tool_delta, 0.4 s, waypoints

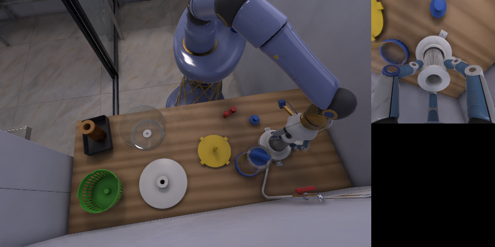R 337 650 209, 0 100 0, 100 0 8, 49, tips 0 -31 146, 28 17 146, -29 16 146. Base. Camera 772, -3 93 38, 100 3 0

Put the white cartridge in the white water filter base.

R499499500500500500504t500497500i502502500m499500500 B500500500
